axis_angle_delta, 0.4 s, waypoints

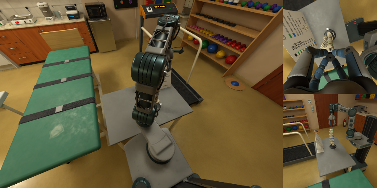R 442 -175 459, 0 0 -100, -40 92 0, 24, tips 0 -21 157, 22 0 157, 0 22 157, -20 0 157. Base. Head -22 52. Camera 10 135 857, 58 -23 -78, -37 -93 0

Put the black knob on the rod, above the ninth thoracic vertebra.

position: -0.1 -0.1 -0.1; rotation: -0.56 0.56 -0.61 0.1; gripper: 0.9; thumb: 0.0 1.0 -0.4; index: -1.9 0.1 -1.0; middle: 0.3 -1.8 -0.9; ring: 1.6 0.1 -0.8
base: 0.0 0.0 0.0
